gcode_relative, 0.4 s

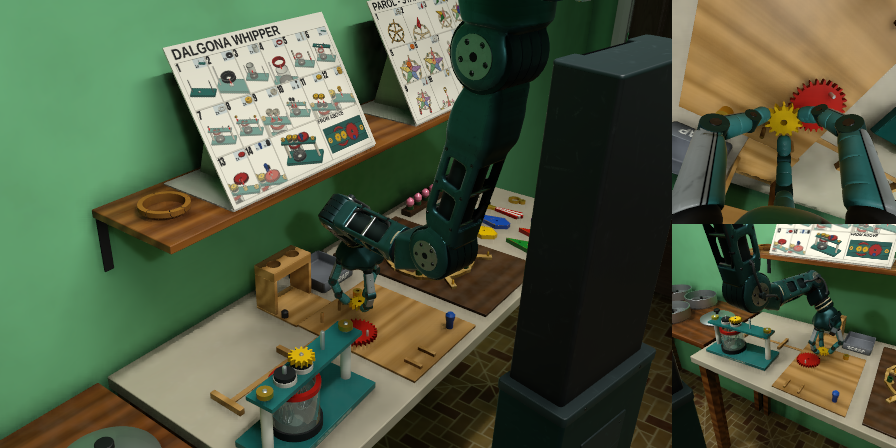R 430 -66 863, 1 -1 -100, -23 97 -1, 37, tips 0 -27 152, 24 14 152, -23 13 152. Base. Camera -525 797 1698, 68 -57 -45, -64 -77 0

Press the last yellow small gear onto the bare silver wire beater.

G91 G1 X-15.9 Y50.6 Z26.4 A0.4 B0.1 C6.0 S22.8
